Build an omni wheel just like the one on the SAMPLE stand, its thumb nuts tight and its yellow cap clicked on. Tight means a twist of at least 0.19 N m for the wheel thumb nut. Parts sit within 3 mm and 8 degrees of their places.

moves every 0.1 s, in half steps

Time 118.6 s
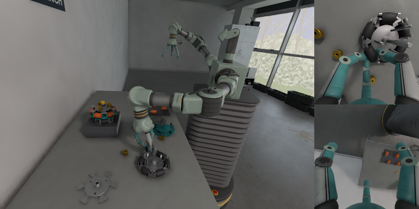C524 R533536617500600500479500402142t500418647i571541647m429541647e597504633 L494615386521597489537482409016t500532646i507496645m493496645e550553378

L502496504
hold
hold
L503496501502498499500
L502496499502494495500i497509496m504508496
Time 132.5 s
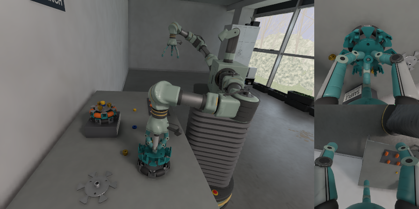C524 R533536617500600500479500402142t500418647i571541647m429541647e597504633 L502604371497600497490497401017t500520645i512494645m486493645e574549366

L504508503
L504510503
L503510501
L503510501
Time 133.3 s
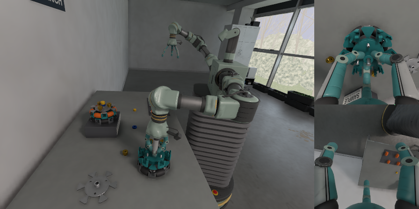C524 R533536617500600500479500402142t500418647i571541647m429541647e597504633 L502609371497600498490497401017t500520645i512494645m486493645e574550365

L503510501
L503510501
L501508502
L502510504
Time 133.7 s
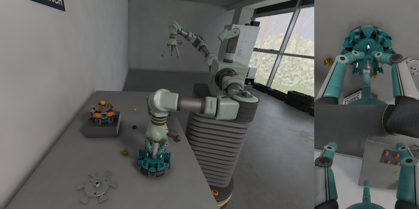C524 R533536617500600500479500402142t500418647i571541647m429541647e597504633 L502611371497600497490497401017t500520645i512494645m486493645e574550365

L504510503
L503510501
L503504501
hold
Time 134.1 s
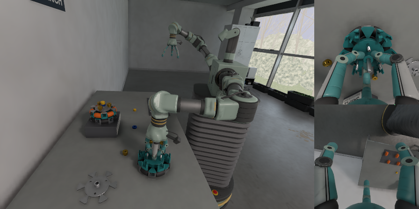C524 R533536617500600500479500402142t500418647i571541647m429541647e597504633 L502613371497600497490497401017t500520645i512494645m486493645e574550366

hold
hold
L503496501
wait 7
Lt500490496i490505495m512508493
Lt500497499i497501499m504502498
Lt500501500i501500500m499500500
Lt500502500i502499500m498499500
Lt500503500i503498500m498499500
Lt500503500m498499500
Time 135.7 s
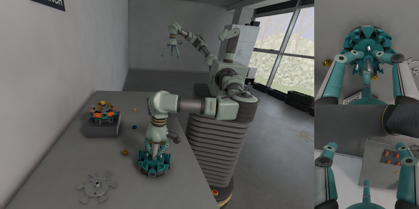C524 R533536617500600500479500402142t500418647i571541647m429541647e597504633 L502613371497600497490497401023t500524645i515492645m484491646e574550366

Lm498499500
Lt500499500
Lt500497500i501499500
hold
hold
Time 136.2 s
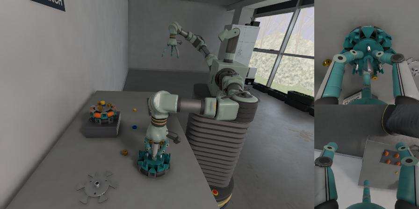C524 R533536617500600500479500402142t500418647i571541647m429541647e597504633 L502613371497600497490497401024t500522645i516491645m482490646e574550366

L503492501t500498500i499501500m501501500
L503466501t500508500i511494501m490494500
L503438501t500519500i517490501m484490500
L502420504501502502500t500518501i516490501m485491501
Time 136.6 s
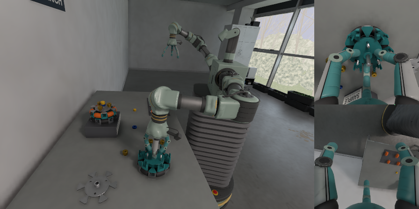C524 R533536617500600500479500402142t500418647i571541647m429541647e597504633 L502607371497600497490497401048t500534646i527485646m473484646e575550365

L503422512500508500500t500510501
L507436539500524500500t500502501
L512450572499544498500t500499500
L516468609499568498500i501499500m499499500
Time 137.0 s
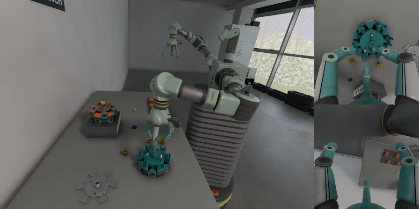C524 R533536617500600500479500402142t500418647i571541647m429541647e597504633 L503596378497600498474497403061t500539647i533481646m467481647e574548366

L520480635496586497500
L523492651498596496500
L523500655498600496500
L524508657500600496500
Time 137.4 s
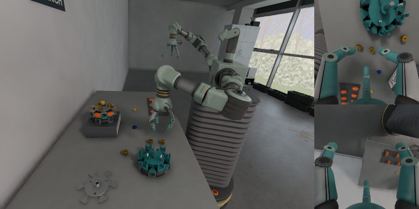C524 R533536617500600500479500402142t500418647i571541647m429541647e597504633 L507595404497600498426496433062t500539646i533481646m466480647e568549368

L524512657498600496500
L523514655499600498500e414504543
L523516655501600497500
L524518653501598497500
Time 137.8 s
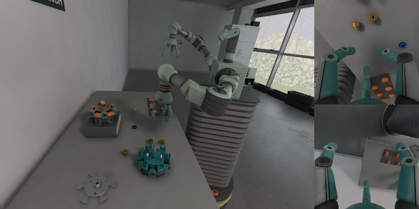C524 R533536617500600500479500402142t500418647i571541647m429541647e597504633 L510598431498600498401498486062t500539646i533481646m466480647e555550374

L524520654501598497500
L524522653501598497500
L522524653501598497500
L522526653501598497500
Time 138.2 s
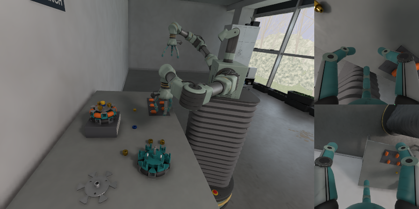C524 R533536617500600500479500402142t500418647i571541647m429541647e597504633 L514603457499600499410500544062t500539646i533481646m466480647e537552389

L524528653501598497500
L524528653502598499500
L523530651502596499500
L522532644502592499500
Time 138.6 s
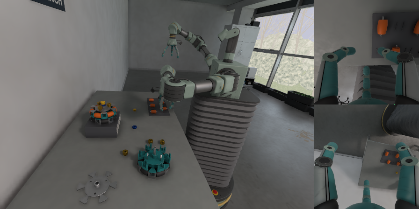C524 R533536618500600500479500402142t500418647i571541647m429541647e597504633 L518608484500600499449500586062t500539646i533481646m466480647e521553411

L520532632500586500500
L517526605502570499500
L512520576503550501500
L506512541503528501500
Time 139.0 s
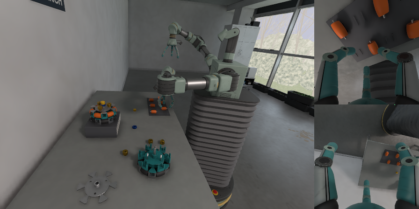C524 R533537618500600500479500402142t500418647i571541647m429541647e597504633 L520613502500600499487500599062t500539646i533481646m466480647e514554431

L506506517
hold
hold
L501496497
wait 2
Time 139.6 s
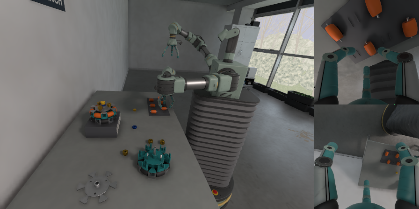C524 R533536618500600500479500402142t500418647i571541647m429541647e597504633 L520613503499600500490500600062t500539646i533481646m466480647e513554433

hold
L500496496
hold
hold
hold
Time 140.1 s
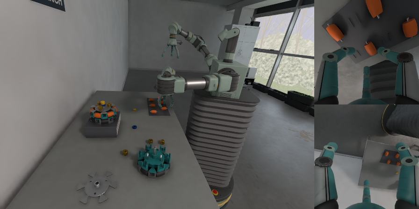C524 R533536618500600500479500402142t500418647i571541647m429541647e597504633 L520613503499600500490500599062t500539646i533481646m466480647e513554433

L499514498499500498500
L498530496
L498542496
L501540497
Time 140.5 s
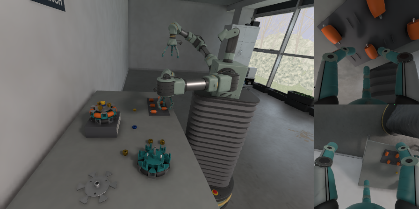C524 R533536618500600500479500402142t500418647i571541647m429541647e597504633 L520618503500600500490500599062t500539646i533481646m466480647e514557433

L501528497
hold
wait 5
L504498498
hold
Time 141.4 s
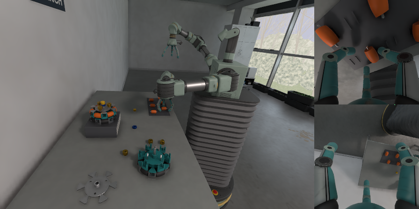C524 R533536618500600500479500402142t500418647i571541647m429541647e597504633 L520621503500600500490500599062t500539646i533481646m466480647e514559433

hold
hold
Lt500496500i497502500m504502500
L501498497t500495500i496502500
Lm504503500
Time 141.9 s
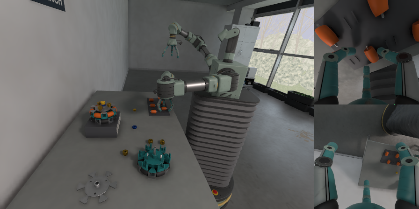C524 R533536618500600500479500402142t500418647i571541647m429541647e597504633 L520621503500600500490500599056t500536646i531482646m469482647e514559433

Lt500495500i496502500m504503500
Lt500495500i496502500m504503500
Lt500501500i497502500m504502500
Lt500502500i497502500m504502500
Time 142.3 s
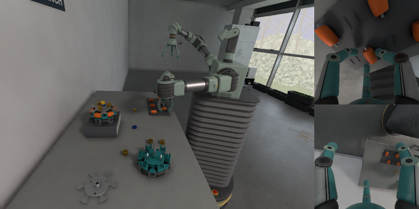C524 R533536618500600500479500402142t500418647i571541647m429541647e597504633 L520621503500600500490500599047t500532647i527484646m473485647e514559433

Li497502500m504502500
Li497502500m504502500
Li497502500m504502500
Li497502500m504502500
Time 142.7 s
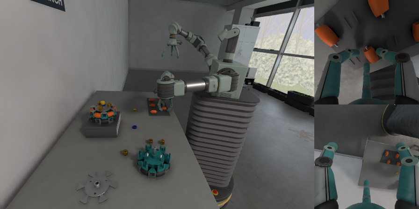C524 R533536618500600500479500402142t500418647i571541647m429541647e597504633 L520621503500600500490500599043t500535647i524486646m477487647e514559433

Li497502500m504502500
Li497502500m504502500
Li497502500m504503500
Li497502500m504503500
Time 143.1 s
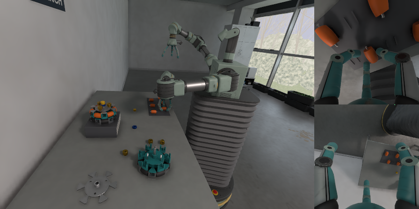C524 R533536618500600500479500402142t500418647i571541647m429541647e597504633 L520621503500600500490500599037t500534647i521488646m482489647e514559433

Li496502500m504503500
Lm504502500
Li496502500m505502500
Li496502500m505502500
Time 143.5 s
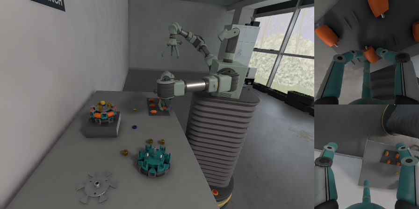C524 R533536618500600500479500402142t500418647i571541647m429541647e597504633 L520621503500600500490500599030t500534647i517490646m486492647e514559433

Lm505503500
Li496502500
Li496502500
Li496502500
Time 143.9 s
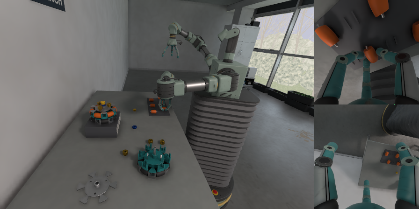C524 R533536618500600500479500402142t500418647i571541647m429541647e597504633 L520621503500600500490500599024t500535647i513492646m491494647e514559433

Li496502500
Lt500498499i498501499m503502498
Lt500493498i494504496m508505495
Lt500489497i490506493m513508492
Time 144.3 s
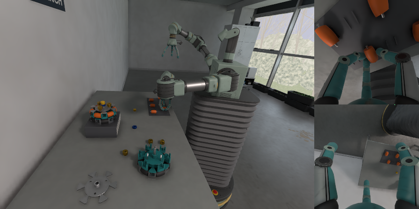C524 R533536618500600500479500402142t500418647i571541647m429541647e597504633 L520621503500600500490500599019t500534646i509495645m493495646e514559433

Li492505495m510507494
hold
Li493505496m508507495
Lt500490497i492505495m508508494
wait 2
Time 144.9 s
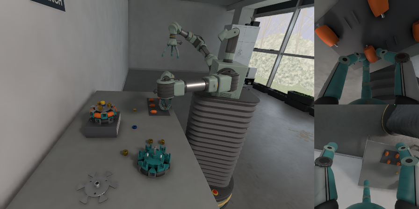C524 R533536618500600500479500402142t500418647i571541647m429541647e597504633 L520621503500600500490500599016t500533646i507495644m495495645e514559433

L502480495500498500500t500489497i491506495m509509494
L501462488502492499500
L499452461504468500500
L498456430507444501500
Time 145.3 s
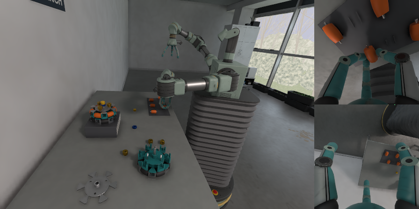C524 R533537618500600500479500402142t500418647i571541647m429541647e597504633 L520617501500600500484500599016t500533646i507496644m494496646e514557431

L496462398510420502500
L497468382512406501500
L496472374513400498500
L496474374512398497500i491506494m508509494
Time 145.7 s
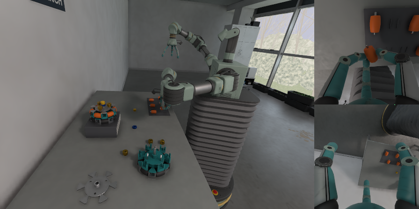C524 R533536618500600500479500402142t500418647i571541647m429541647e597504633 L519611483498600507438493578016t500533646i507496644m494496646e523558409

L496476374513398494500
L496478374514398493500
L496480374514400493500
L494480375515400490500
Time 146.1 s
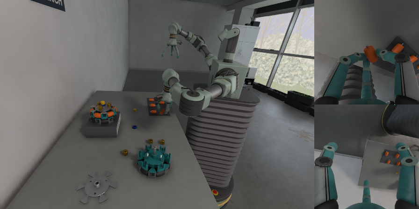C524 R533536618500600500479500402142t500418647i571541647m429541647e597504633 L517607461495599513404492527016t500533646i507496644m494496646e540559387

L495480376515402489500
L495480378516402486500
L496482380516404486500
L496482380517404485500i491507493m507510494
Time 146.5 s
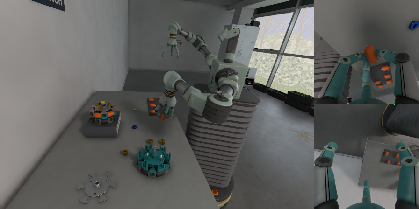C524 R533536617500600500479500402142t500418647i571541647m429541647e597504633 L516605443494598519403498476016t500533646i507496644m494496646e560555372

L494484381516406483500
L495484383518406482500
L496486385517408481500
L495486383519408480500
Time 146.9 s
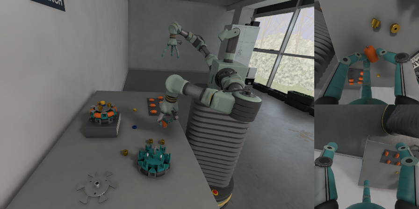C524 R533536617500600500479500402142t500418647i571541647m429541647e597504633 L515602420491596525437514423016t500533646i506496644m494497646e578548364

L495486383521408479500i493506495m507509495
L495486383520408477500
L496486380521408475500
L496488380522408472500e527492496
